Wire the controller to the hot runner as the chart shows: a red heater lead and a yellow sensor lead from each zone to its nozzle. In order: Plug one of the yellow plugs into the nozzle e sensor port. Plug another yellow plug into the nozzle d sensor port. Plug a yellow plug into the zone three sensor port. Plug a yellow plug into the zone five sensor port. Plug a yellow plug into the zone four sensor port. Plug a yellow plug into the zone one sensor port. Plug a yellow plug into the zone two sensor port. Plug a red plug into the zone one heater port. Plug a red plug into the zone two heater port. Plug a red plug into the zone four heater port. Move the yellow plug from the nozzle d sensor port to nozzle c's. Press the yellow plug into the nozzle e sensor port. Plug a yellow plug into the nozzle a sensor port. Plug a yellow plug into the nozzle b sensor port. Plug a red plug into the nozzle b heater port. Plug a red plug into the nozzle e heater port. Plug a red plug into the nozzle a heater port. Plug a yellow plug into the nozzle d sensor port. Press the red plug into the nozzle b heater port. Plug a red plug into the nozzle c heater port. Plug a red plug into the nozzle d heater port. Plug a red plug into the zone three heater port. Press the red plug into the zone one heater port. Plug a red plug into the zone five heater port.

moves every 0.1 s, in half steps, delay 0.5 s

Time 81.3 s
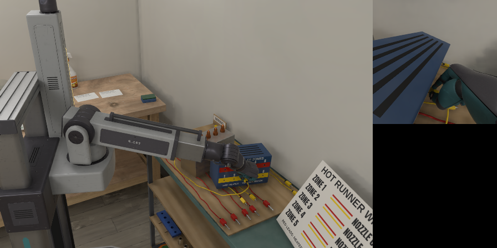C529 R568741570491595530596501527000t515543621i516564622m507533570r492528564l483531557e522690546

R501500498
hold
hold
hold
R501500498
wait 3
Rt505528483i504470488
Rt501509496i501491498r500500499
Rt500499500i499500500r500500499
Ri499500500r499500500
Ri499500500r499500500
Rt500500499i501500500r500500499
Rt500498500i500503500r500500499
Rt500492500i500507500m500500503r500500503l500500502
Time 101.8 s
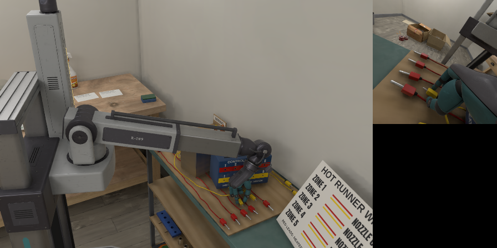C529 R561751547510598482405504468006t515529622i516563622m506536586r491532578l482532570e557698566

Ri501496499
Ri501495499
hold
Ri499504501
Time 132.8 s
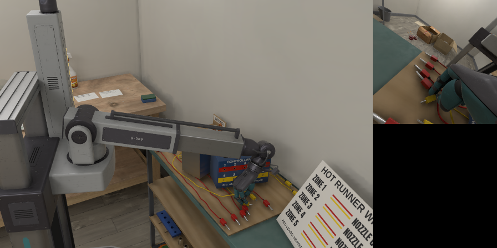C529 R565750543509599491412503453000t499555613i520538614m506553622r492529565l483531557e560696563

hold
Rt520525482i500499499m496474485
Rt521526482
Rt521527481i500499499m496474484
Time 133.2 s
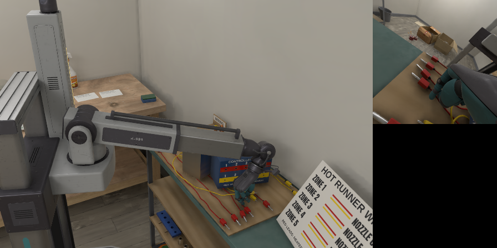C529 R566751542509599491412503453000t500557613i518534611m507554623r492529565l483531557e560696562

hold
hold
hold
hold
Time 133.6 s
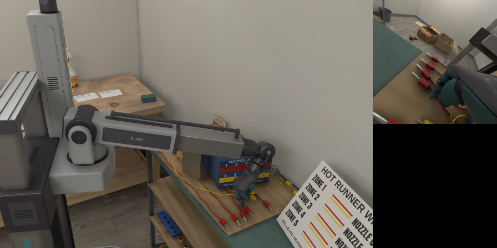C529 R566751542509599491412503453000t500557614i518534611m508554624r492529565l483531557e560696562

hold
hold
hold
hold
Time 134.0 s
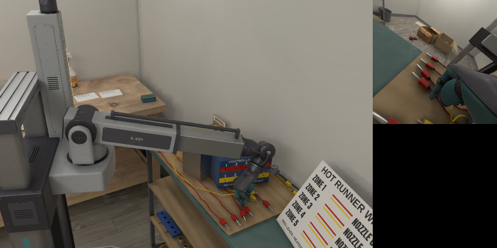C529 R566751542509599491412503453000t500557614i518533611m508554624r492529565l483531557e560696562

hold
hold
hold
hold
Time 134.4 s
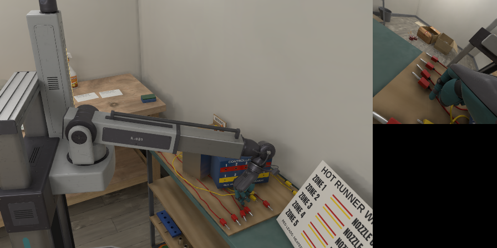C529 R566751542509599491412503453000t500557614i518533611m508554624r492529565l483531557e560696562

hold
hold
hold
hold
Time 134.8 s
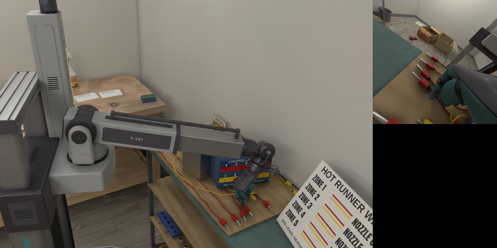C529 R566751542509599491412503453000t500557614i518533611m508554624r492529565l483531557e560696562

hold
hold
hold
hold
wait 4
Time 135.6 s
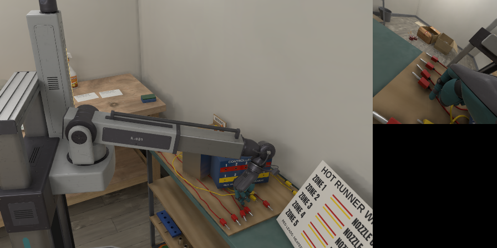C529 R566751542509599491412503453000t500557614i518533611m507554624r492529565l483531557e560696562

hold
hold
hold
hold
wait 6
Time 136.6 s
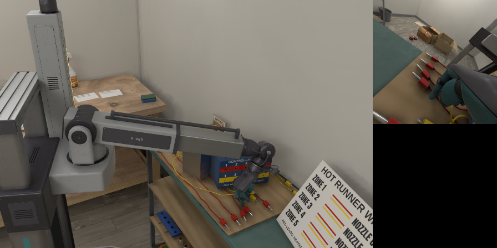C529 R566751542509599491412503453000t500557614i518533611m507554624r492529565l483531557e560696562

hold
hold
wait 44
R503476499497494498500t520525483i500501501m496476485
R504454498492486494500t514507496i504514507m498491493r500500503l500500502
